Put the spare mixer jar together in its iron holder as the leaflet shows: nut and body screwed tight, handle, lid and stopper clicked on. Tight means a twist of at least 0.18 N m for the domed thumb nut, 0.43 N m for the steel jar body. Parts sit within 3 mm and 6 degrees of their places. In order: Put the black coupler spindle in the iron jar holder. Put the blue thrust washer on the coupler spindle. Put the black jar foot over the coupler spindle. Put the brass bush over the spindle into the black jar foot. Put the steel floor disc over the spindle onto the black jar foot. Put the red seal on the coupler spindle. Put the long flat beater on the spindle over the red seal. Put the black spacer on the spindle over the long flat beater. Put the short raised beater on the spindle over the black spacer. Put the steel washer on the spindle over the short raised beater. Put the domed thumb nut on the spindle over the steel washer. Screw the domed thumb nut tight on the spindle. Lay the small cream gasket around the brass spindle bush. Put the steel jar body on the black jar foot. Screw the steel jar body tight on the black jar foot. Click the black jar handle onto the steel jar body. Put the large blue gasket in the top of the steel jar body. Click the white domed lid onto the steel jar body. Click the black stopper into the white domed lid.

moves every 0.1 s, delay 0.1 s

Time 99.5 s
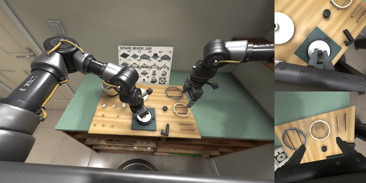C549 R573621338500600500495500400096e620530307 L512632323533593515541500409016e436547334

L500507500
L500514500
L500514499
L500509500
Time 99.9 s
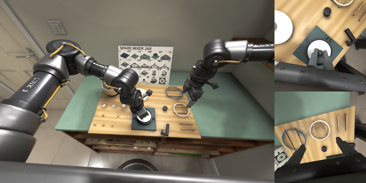C549 R573621338500600500495500400096e620530307 L512636323533593515541500409016e436550334

L499504500
hold
hold
L500500500
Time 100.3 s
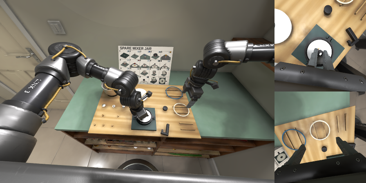C549 R573621338500600500495500400096e620530307 L512637323533593515541500409016e436552334

hold
L500500500500500500515
L500500500500500500511
hold
hold
